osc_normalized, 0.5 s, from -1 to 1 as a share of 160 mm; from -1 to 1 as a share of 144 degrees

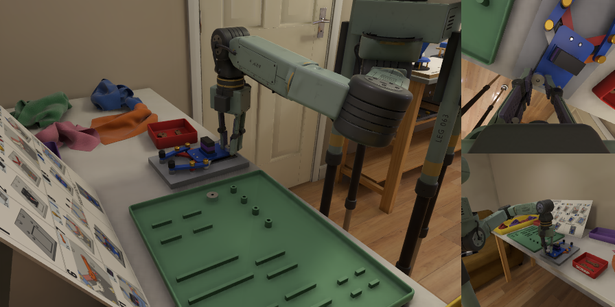R 498 -257 53, 0 0 -100, 15 -99 0, 22. Camera 1118 265 436, -68 -57 -45, -64 76 1

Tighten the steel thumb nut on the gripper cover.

[-0.002, 0.003, 0.005, 0.001, -0.001, -0.417, 0.73]
